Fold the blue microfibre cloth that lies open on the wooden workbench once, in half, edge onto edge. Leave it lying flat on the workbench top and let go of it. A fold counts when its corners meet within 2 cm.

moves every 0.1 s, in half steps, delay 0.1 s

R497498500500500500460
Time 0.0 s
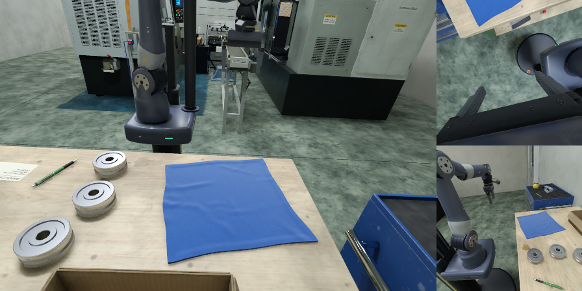C531 R520545452500600500400500498110e441472477

R504500485500498500460
R515502461500496500460
R526510435500494500460
R534520417500492500460
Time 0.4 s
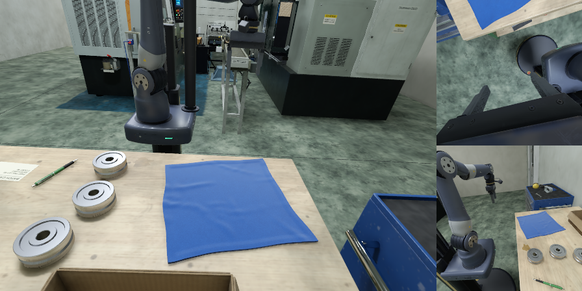C531 R523545446499600500400499496086e444473476

R535534410500490500460
R535546413499490499467
R532556418500492497500
R529566427499492499500
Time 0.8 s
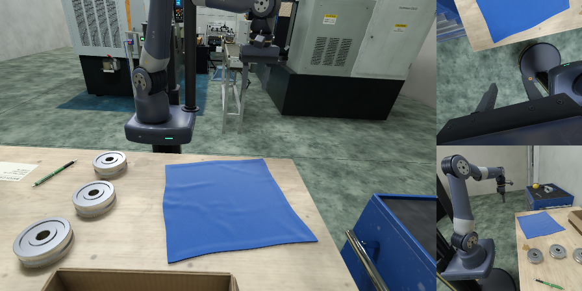C531 R531554427499600500401499489050e457476467

R526578435499490499500
R523584444499490499500
R519586451499492499500
R516586459499492499500
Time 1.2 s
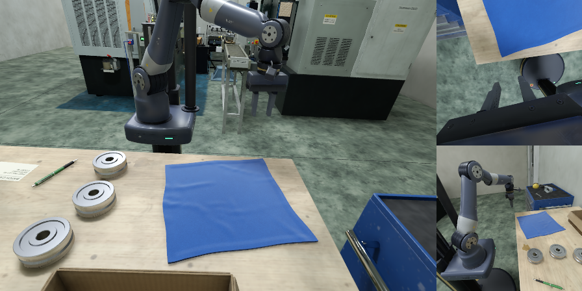C531 R537572413500600500402500482040e469483457

R512576469499494499500
R509558477
R504536487
hold
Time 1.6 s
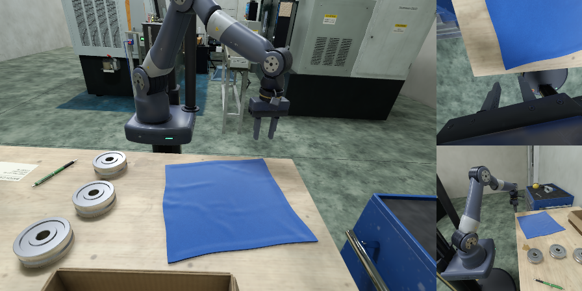C531 R539587407500600500402500479040e476490450

hold
hold
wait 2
R497498503
hold
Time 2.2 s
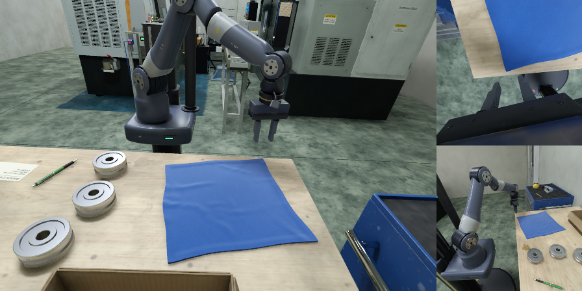C531 R540588406500600500402500479040e477491449

hold
R499500499
R499514493
R500532489
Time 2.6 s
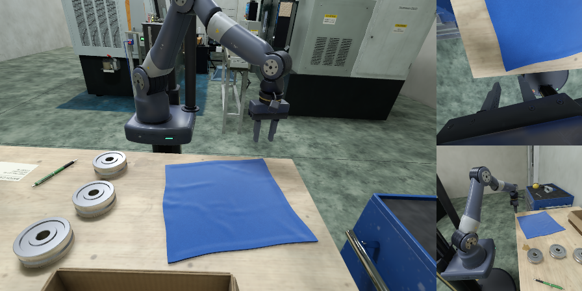C531 R540588406500600500402500479040e477491449

R500544489
R500550489
R499550493500500500500
R499546499
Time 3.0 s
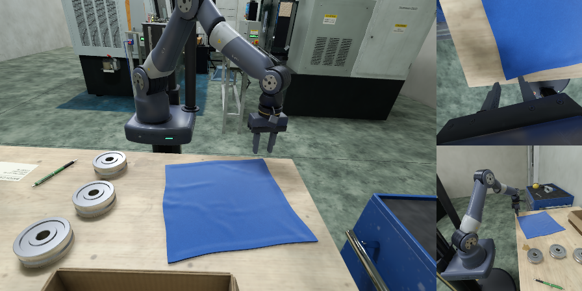C531 R540599404500600500402500479040e481495446

R499534499
R499520499
R499508501
hold
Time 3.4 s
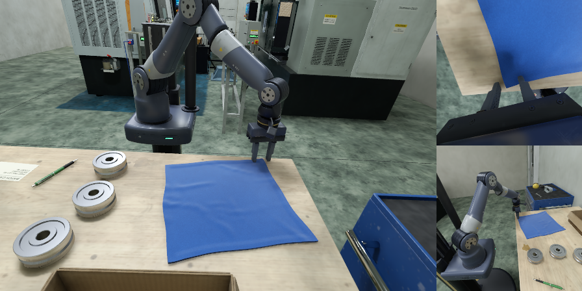C531 R540605403500600500402500479040e483498444

hold
R499504501
R497508503
R497508503
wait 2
R494506500
R490506501501500499493
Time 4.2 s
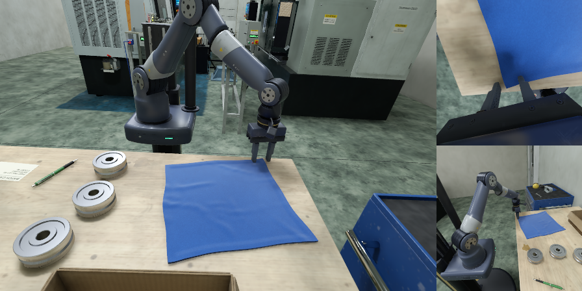C531 R540605403500600500402500479040e484498444

R489506500
R489506500501500499488
R489506500
R490506501501500499490
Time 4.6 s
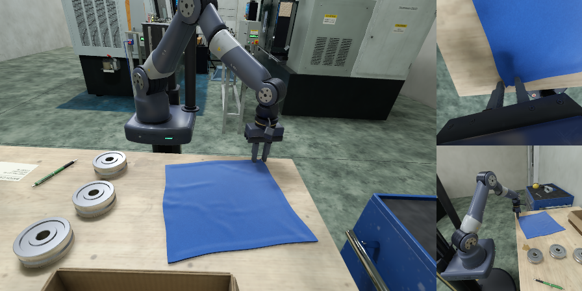C531 R538605403500600500402500479024e483497444

R489506500
R489506500500500500492
R489506500500500500493
R494506500501500499495
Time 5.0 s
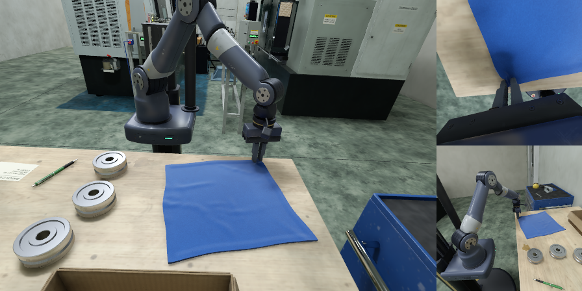C531 R536605403500600500402500478008e482497443

R494504500
R496502501
R496484501
R492462500
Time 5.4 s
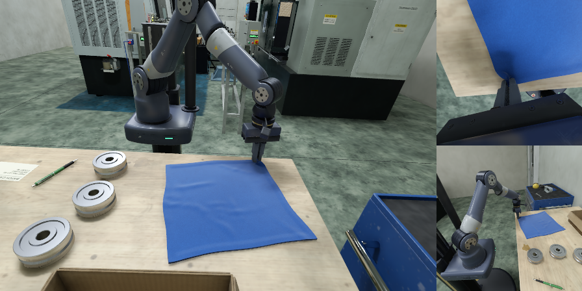C531 R536605402500600500402500478005e481496443

R484434498
R477416497
R465414492
R451416489
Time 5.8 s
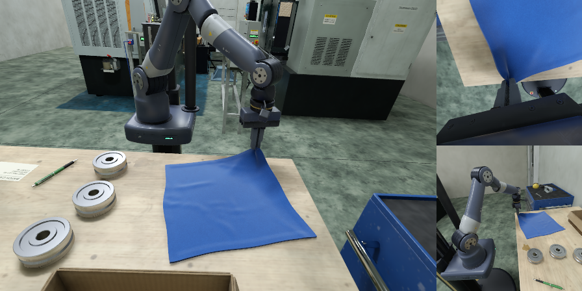C531 R532590402501600500402501479005e475491447

R432424485
R422440483
R414458480
R406472478
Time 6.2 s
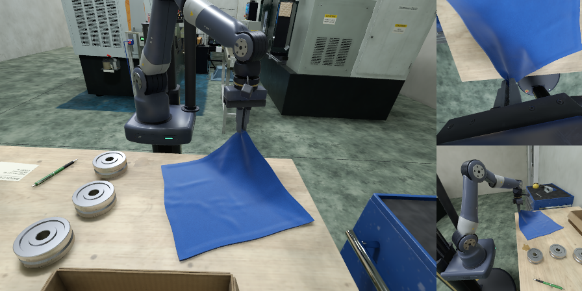C531 R517575398501600500402501479005e463483451

R403488477499498501500
R401502476
R403518477
R407532479
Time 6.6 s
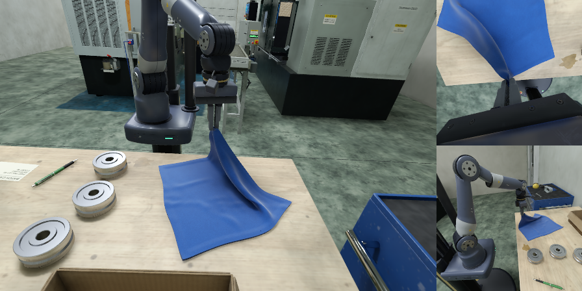C531 R496574393501600500403501478005e452478454

R411546480
R421554482
R439552486
R458542491
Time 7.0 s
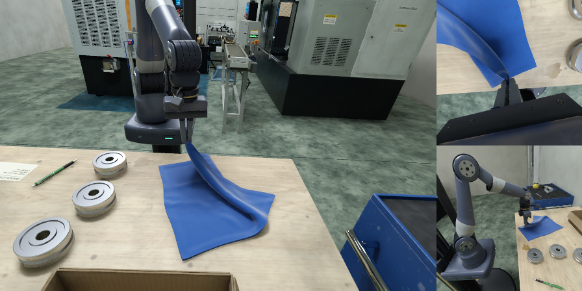C531 R478584389501600500403501478005e446478452

R476524495
hold
hold
hold
hold
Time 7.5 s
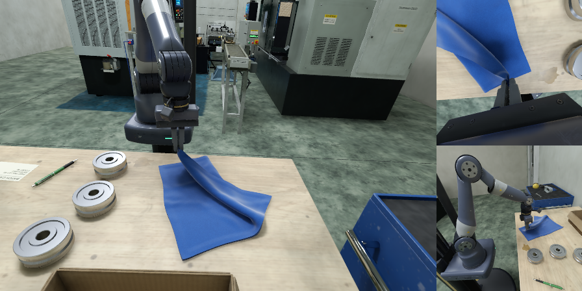C531 R474589388500600500403500478005e446479449

R489510500
R476524498
R470532498
R470534498
R470536498
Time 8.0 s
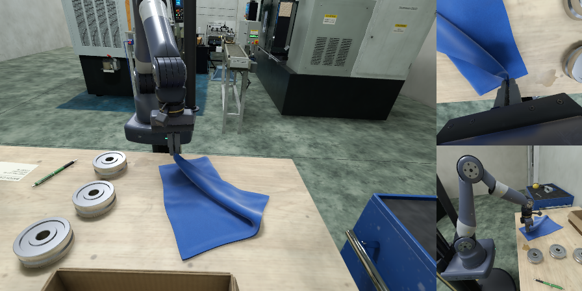C531 R470593388500600500403500478005e445479447

R473536498
R479528498
R489516500499500501521
R494506500
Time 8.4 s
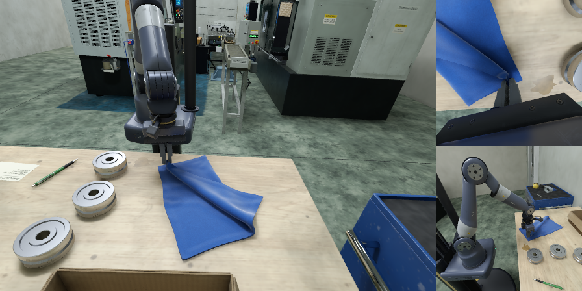C531 R465600387500600500403500478005e445481442

hold
R499500501
R500496503500500500514
R503478500
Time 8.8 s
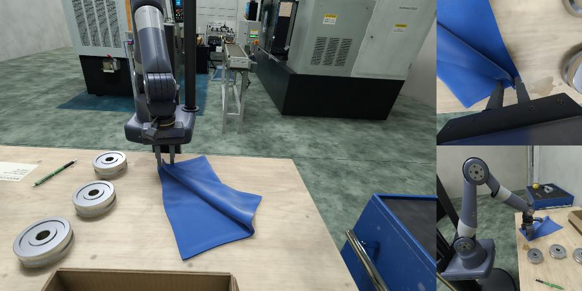C531 R464602387500600500403500478026e445482442

R509458497
R527446488500494500500
R548440478500490500500
R571446470501484499500
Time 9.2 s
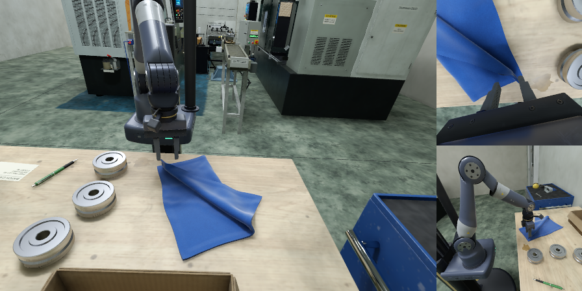C531 R467594386500600500403500476040e445480445

R585460464501480499500
R592474460500478500500
R595484457500478500500
R594492459500478500500
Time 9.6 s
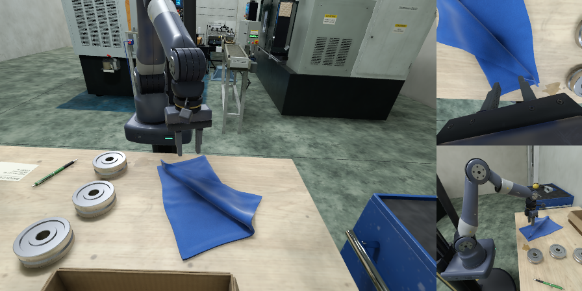C531 R485585378499600500407500462040e452483442

R597498459499476499500
R595502457499478499500
R595504457500478497500
R592506460500478497500
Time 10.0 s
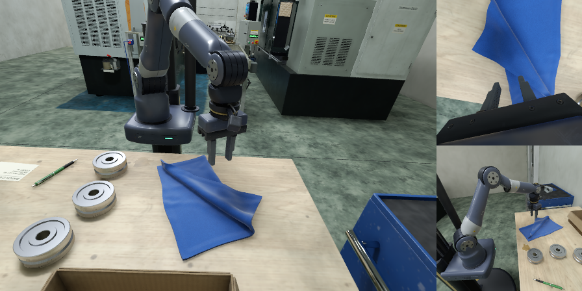C531 R507584368499600500415499447040e464493432

R587508463499480499500
R574508467499482499500
R554506475499486499500
R528502489
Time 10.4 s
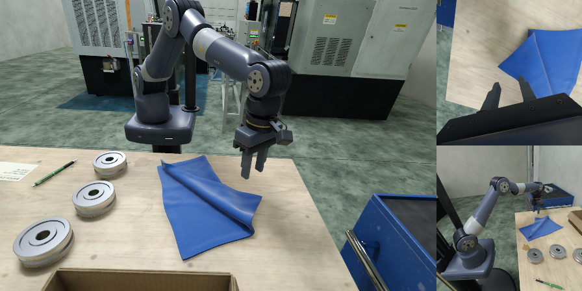C531 R526586359500600500424500435040e476507424

R507500499500498500500
hold
hold
R500516506499498499500
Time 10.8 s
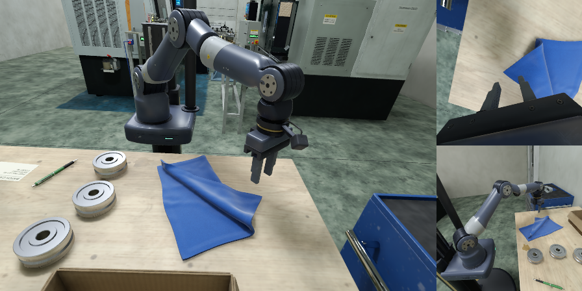C531 R530587357499600500427500432040e479511422

R503536509499496499500
R503550509499496499500
R501556507499496499500
R500556506500496500500
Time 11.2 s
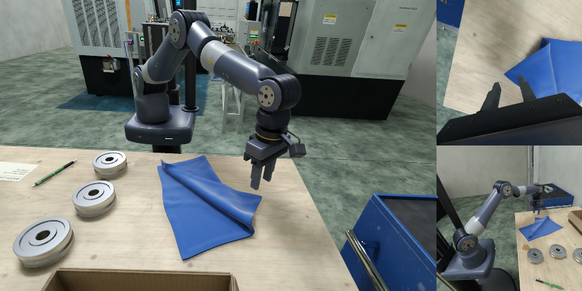C531 R531594358500600500428500430040e479512422

R500550506
R500536503
R499520501
hold
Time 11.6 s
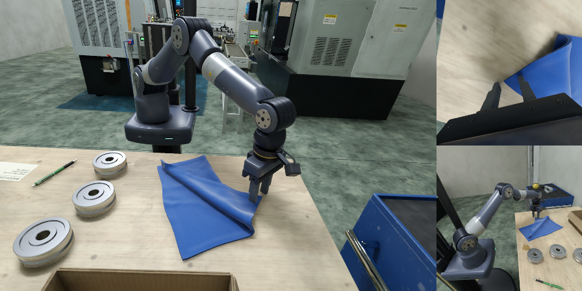C531 R531605359500600500429500429040e481516420

R497506503
hold
hold
R494506500
R492506497501500499492
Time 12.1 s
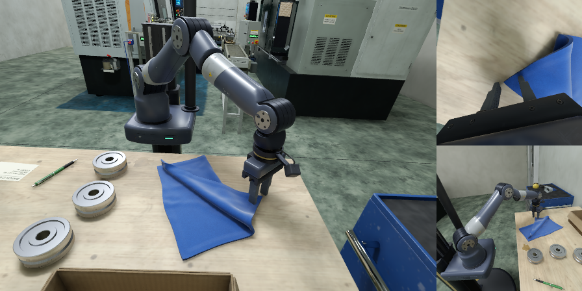C531 R531605359500600499429499429040e481516420

R490506496
R489506494501500499486
R492506497
R493506498501500499490
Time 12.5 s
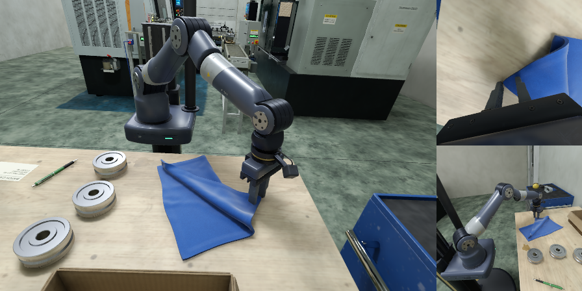C531 R530605358500600499429500429025e480516420

R492506494
R492506497501500501492
R492506497501500501493
R494506500
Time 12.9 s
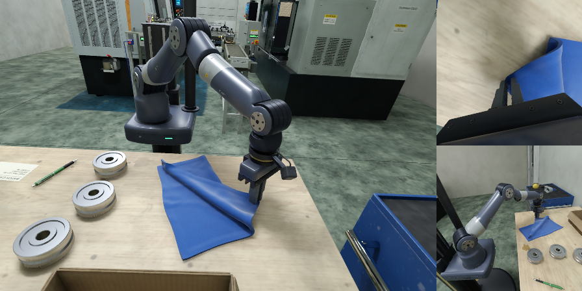C531 R529605356500600499429499429007e480516419

R496504501501500499495
R494500500
R493482498
R487462493500500500500
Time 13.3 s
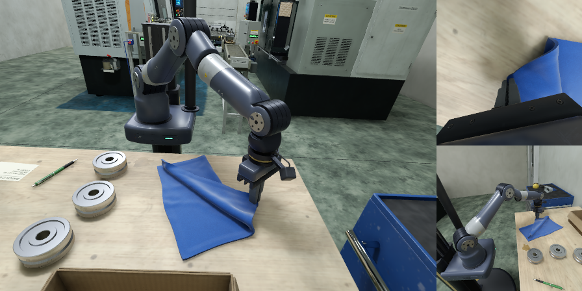C531 R528605356501600500430500429003e479516419

R478440480496500496500
R465428467493500493500
R450434454492500491500
R439452443492500491500
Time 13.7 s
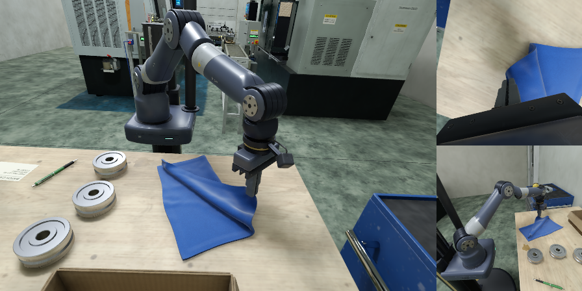C531 R524594351503600497430500429003e475511420

R433472434492500491500
R429490430490500490500
R427506431489500491500
R430518434489500491500
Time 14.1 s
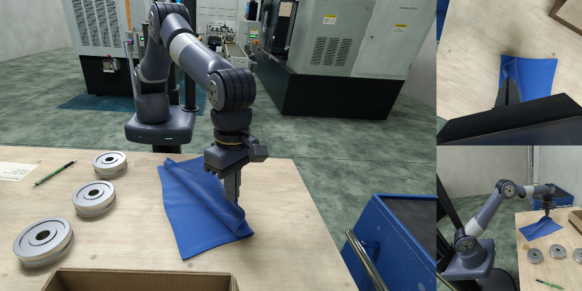C531 R509587337510599491430501429003e465509416

R444524445493500493500
R458522460496500496500
R476514478
hold
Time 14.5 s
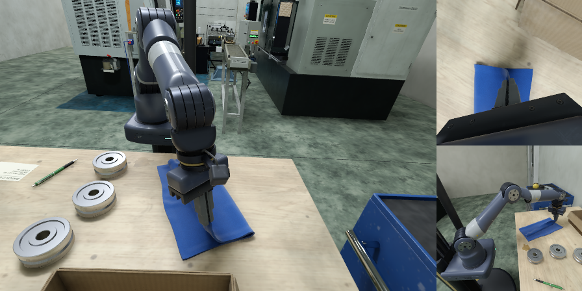C531 R497592325515598486430500429003e459513410

hold
hold
hold
hold
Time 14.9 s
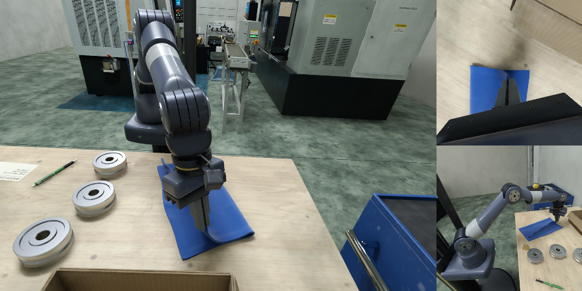C531 R496593324515598485430500429003e459513409

hold
hold
R489510494
R479524484
R475534480
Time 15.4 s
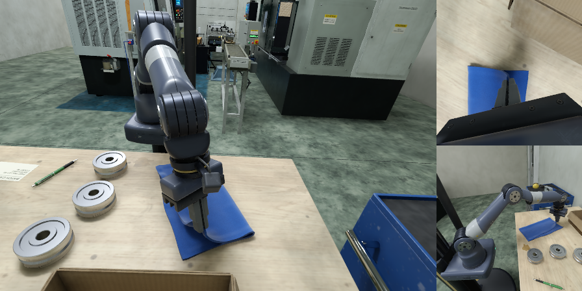C531 R495595323515598485430500429003e458514409

R478532480
R482524487
R487514493499500501523
R494506497
